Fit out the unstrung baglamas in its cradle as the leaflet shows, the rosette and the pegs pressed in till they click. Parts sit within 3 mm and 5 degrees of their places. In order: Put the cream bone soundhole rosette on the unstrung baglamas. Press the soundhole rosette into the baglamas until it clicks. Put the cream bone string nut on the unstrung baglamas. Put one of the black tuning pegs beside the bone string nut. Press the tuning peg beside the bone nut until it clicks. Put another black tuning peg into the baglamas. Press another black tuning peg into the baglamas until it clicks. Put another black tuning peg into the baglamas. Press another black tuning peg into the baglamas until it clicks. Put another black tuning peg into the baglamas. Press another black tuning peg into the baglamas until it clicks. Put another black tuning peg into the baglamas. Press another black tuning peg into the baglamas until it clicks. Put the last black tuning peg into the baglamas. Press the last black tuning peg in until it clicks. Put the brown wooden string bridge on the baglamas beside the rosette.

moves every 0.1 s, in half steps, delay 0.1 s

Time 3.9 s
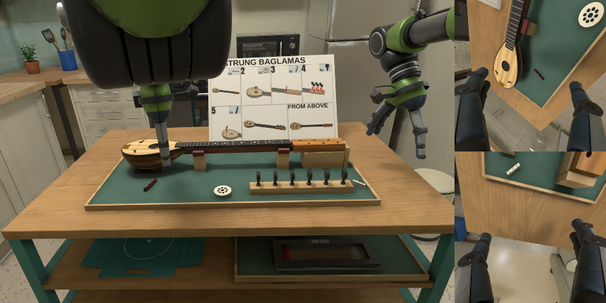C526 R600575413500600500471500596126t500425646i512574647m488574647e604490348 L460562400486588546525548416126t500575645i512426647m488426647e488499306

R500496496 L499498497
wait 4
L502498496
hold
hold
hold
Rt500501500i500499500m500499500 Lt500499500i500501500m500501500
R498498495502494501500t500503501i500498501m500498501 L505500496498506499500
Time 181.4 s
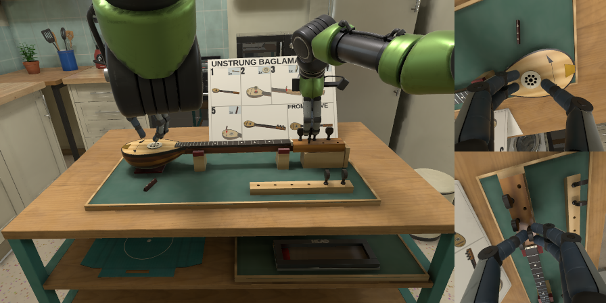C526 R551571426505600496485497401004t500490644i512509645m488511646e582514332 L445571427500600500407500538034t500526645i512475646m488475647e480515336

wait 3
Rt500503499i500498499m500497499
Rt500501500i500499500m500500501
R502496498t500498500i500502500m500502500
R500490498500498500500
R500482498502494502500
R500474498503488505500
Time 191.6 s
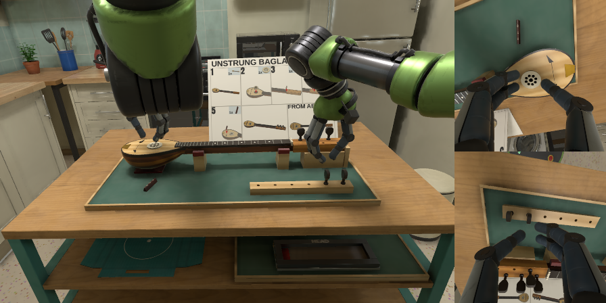C526 R555577399495600499402495482015t500484645i512515647m488516647e583518321 L445571427500600500407500538034t500526645i512475646m488475647e480515336

R506518481500528500500
R505518485500522500500
R502518490500516500500
R501518494498510500500
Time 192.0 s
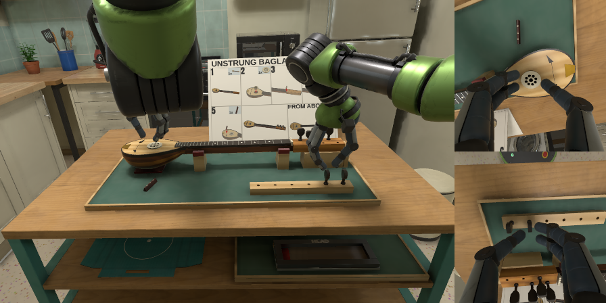C526 R555580396495600500400495497015t500484645i512515647m488516647e584518321 L445571427500600500407500538034t500526645i512475646m488475647e480515336

R499518496500506500500
R501520496500504500500
hold
hold
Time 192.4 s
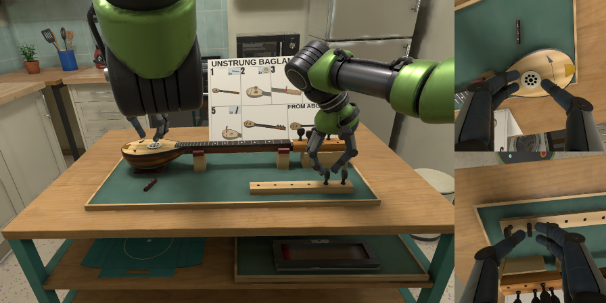C526 R555584396495600500400495502015t500484645i512515647m488516647e583518321 L445571427500600500407500538034t500526645i512475646m488475647e480515336

hold
R502500498
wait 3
R500504500
R502508500
R502510500
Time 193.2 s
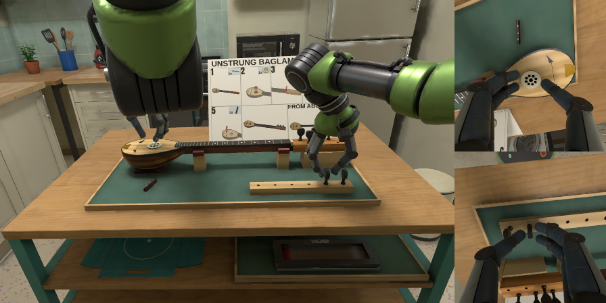C526 R555584396495600500400495502015t500484645i512515647m488516647e583518321 L445571427500600500407500538034t500526645i512475646m488475647e480515336

R502510500
hold
R500504498
hold
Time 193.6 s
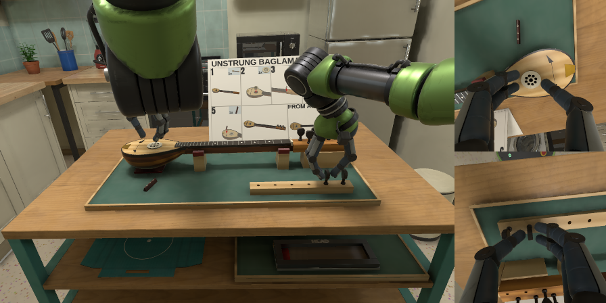C526 R555586396495600500400495502015t500484645i512515647m488516647e583518322 L445571427500600500407500538034t500526645i512475646m488475647e480515336

hold
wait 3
R505498497
Rt500502500i500498500m500497500
Rt500503499i500498499m500497499
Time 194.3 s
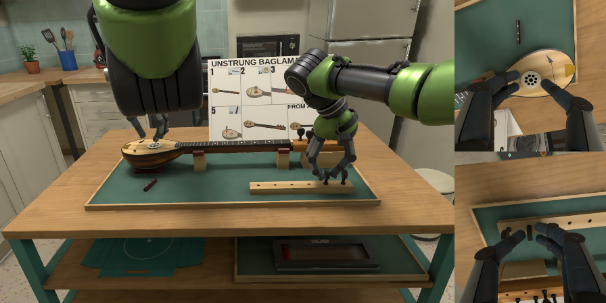C526 R555586396495600500400495502015t500484645i512515647m488516647e583518322 L445571427500600500407500538034t500526645i512475646m488475647e480515336

Rt500502500i500498500m500498500
Rt500502499i500498499m500498499
Rt500502500i500498500m500497500
Rt500501500i500499500m500499500
Rt500503499i500497499m500497499
